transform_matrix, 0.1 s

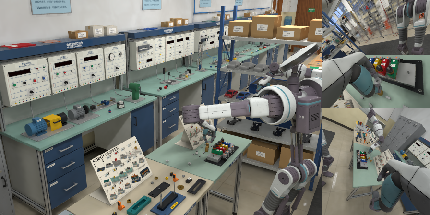R 597 -400 384, 0 0 -100, 17 99 0, 22, tips 24 29 133, 25 88 135, 9 54 92. L 554 211 115, 0 1 -100, 36 93 1, 10, tips 21 -35 153, 24 -75 155, 9 -55 78. Base. Camera -1105 1653 1169, 81 -49 -34, -52 -86 0
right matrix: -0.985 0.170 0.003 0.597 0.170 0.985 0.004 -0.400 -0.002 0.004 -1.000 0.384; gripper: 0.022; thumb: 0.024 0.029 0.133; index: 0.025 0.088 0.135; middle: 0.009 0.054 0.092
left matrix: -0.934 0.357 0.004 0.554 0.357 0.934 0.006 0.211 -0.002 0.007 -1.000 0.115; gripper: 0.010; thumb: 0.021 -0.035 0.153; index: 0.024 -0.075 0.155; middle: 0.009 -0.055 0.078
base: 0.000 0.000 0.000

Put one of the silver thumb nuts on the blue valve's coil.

right matrix: -0.985 0.170 0.003 0.598 0.170 0.985 0.004 -0.401 -0.002 0.004 -1.000 0.384; thumb: 0.025 0.029 0.133
left matrix: -0.934 0.358 -0.002 0.556 0.358 0.934 0.005 0.156 0.003 0.004 -1.000 0.138; gripper: 0.000; thumb: 0.023 -0.052 0.148; index: 0.026 -0.059 0.149
